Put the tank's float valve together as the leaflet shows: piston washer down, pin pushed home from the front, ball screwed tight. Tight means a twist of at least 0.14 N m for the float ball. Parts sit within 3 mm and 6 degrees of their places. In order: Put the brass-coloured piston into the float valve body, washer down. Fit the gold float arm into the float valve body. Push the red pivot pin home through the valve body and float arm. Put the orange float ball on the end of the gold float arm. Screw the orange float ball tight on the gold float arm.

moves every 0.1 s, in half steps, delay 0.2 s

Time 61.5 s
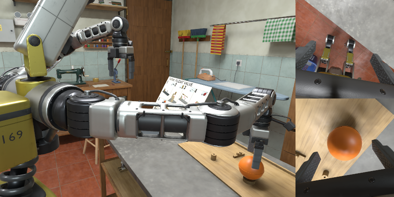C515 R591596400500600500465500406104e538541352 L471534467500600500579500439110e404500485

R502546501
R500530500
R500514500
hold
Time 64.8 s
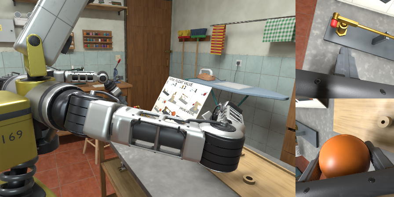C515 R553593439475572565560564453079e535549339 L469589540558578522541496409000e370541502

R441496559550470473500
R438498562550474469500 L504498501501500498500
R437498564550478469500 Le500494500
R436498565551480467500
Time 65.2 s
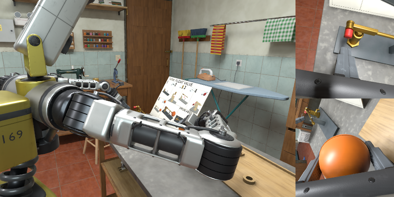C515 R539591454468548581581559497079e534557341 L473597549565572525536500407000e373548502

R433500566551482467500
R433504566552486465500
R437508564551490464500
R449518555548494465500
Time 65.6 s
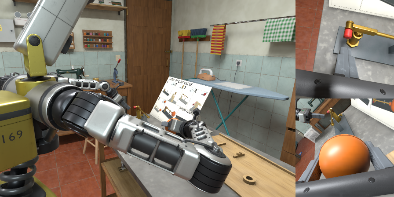C515 R526591466465527590589538524079e532567346 L473597549565572525536500407000e373547502

R461524544542498470500
R479520524527500482500
hold
hold
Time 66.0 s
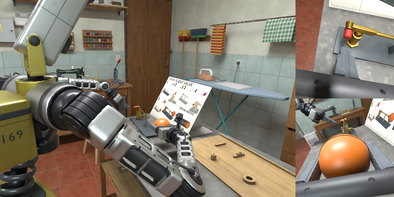C515 R514595478464501593593502536079e519590357 L473597549565572525536500407000e373547502

hold
L502500501
L504502501
L508504503
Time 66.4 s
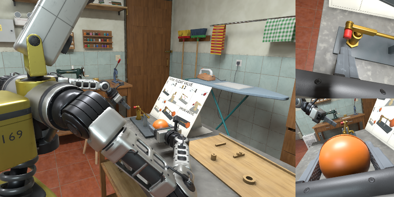C515 R514595478464500593593500536079e519591357 L473597549565572525536500407000e374547502

L509504504
L509502504
L509502501
L509504501
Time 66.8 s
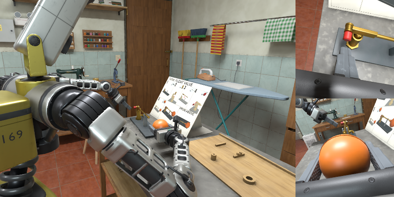C515 R514595478464500593593500536079e519591357 L475597549565572525536500407000e376548502

L509502504
L509500504
L509500504
L511500502
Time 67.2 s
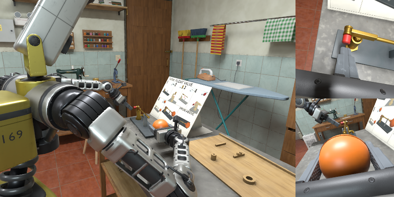C515 R514595478464500593593500536079e519591357 L477598550565572525536500407000e378548502

L511500502
L509502504
L500500500
hold
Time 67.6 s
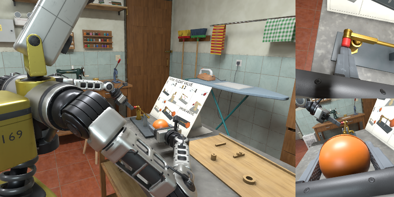C515 R514595478464500593593500536079e519591357 L478598551565572525536500407000e380549502

hold
hold
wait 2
R488500528
R475500555500502500500
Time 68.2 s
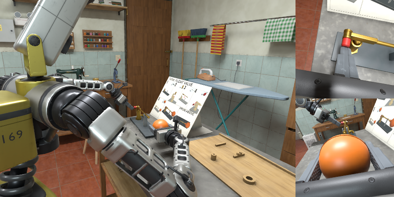C515 R514595478464500593593500536079e519591357 L478598551565572525536500407000e380549502

R470500566 L500502500
R476500561500502500500
R481500553
R484502545
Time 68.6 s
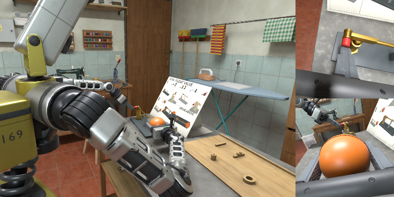C515 R509595489464500593593500536079e517592368 L478598551565572525536500407000e380549502

R492500526
hold
R500500500
hold
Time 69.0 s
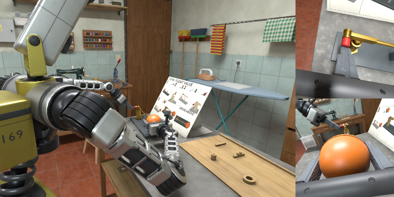C515 R507595497465500594594500535079e516592374 L478598551565572525536500407000e380549502

hold
R499500504
R499502509
R497502512
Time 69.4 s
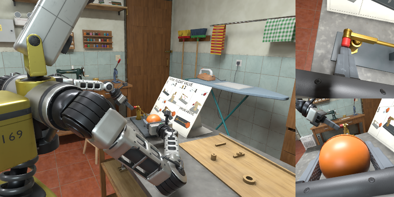C515 R507595497465500594594500535079e516592375 L478598550565572525536500407000e380549502

R498500511
R498500511
R496500509
R496500509
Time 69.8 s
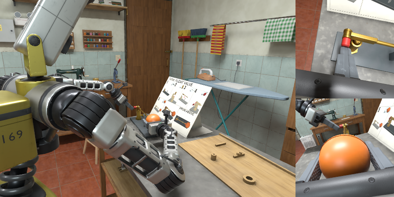C515 R506596500465500594594500535079e515592377 L478598550565572525536500407000e380549502

R500500500
R500500500500500500500
hold
hold
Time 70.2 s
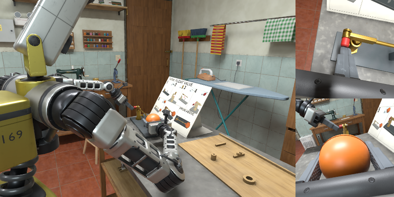C515 R506596500465500594594500535079e515592377 L478598550565572525536500407000e380549502

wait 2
R498500499485500540500
R498500499471500579500
R498500499465500595500
R500500500465498595500
